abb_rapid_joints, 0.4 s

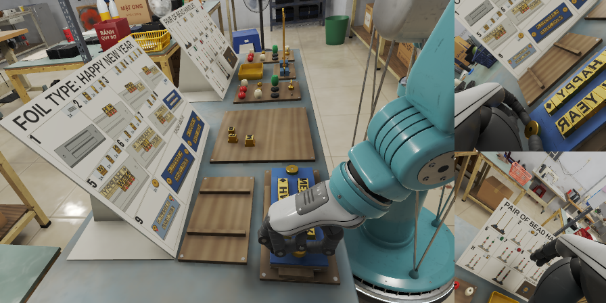R joints 41 8 -35 118 8 -114 38, 464 -89 320, 0 0 -100, 100 0 0, 96, tips 15 -12 123, 21 106 124, 4 106 125. L joints -17 85 -54 88 -63 -23 165, 214 573 23, 0 0 -100, -96 -27 0, 10, tips 18 -29 106, 18 -63 108, 6 -44 64. Torso joints 426. Base. Camera 170 821 379, 38 -73 -56, -92 -38 -13
T_ROB_R: MoveAbsJ [41.4,7.9,-34.9,117.7,8.1,-114.2,38.3], vmax, fine, tool0;
T_ROB_R: g_MoveTo 96.0;
T_ROB_R: Set_thumb [15.0,-11.9,123.1];
T_ROB_R: Set_index [21.2,105.6,124.3];
T_ROB_R: Set_middle [4.0,106.2,125.3];
T_ROB_L: MoveAbsJ [-17.4,85.3,-54.4,88.1,-63.2,-23.4,164.7], vmax, fine, tool0;
T_ROB_L: g_MoveTo 9.6;
T_ROB_L: Set_thumb [18.0,-29.1,106.3];
T_ROB_L: Set_index [17.8,-63.1,107.7];
T_ROB_L: Set_middle [6.4,-44.3,64.3];
Set_torso [426.2];
Set_base [0.0,0.0,0.0];

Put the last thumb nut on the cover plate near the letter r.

T_ROB_L: MoveAbsJ [-17.2,84.8,-54.3,87.8,-63.1,-23.2,164.2], vmax, fine, tool0;
T_ROB_L: g_MoveTo 0.0;
T_ROB_L: Set_thumb [17.8,-30.9,104.9];
T_ROB_L: Set_index [18.6,-58.4,105.8];
T_ROB_L: Set_middle [6.4,-44.3,65.0];
Set_base [0.0,0.1,0.0];
